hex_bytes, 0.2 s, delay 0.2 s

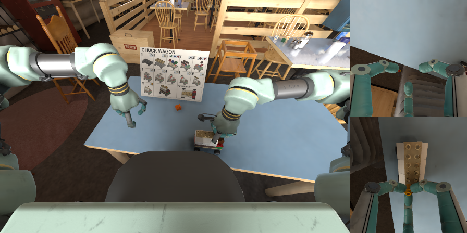R 183 449 246, 0 100 1, 61 -1 79, 10, tips 0 -14 132, 12 6 131, -11 6 131. L -174 392 298, 0 100 0, 72 0 70, 46, tips 0 31 132, 26 -16 132, -27 -15 133. Base. Head 0 52. Camera 1282, 0 79 62, 100 0 0

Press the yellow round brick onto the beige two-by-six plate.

8018007FB800800800FFF800800800800800800800800800800800800800800800AD3800800800800800800800800800800800800800800
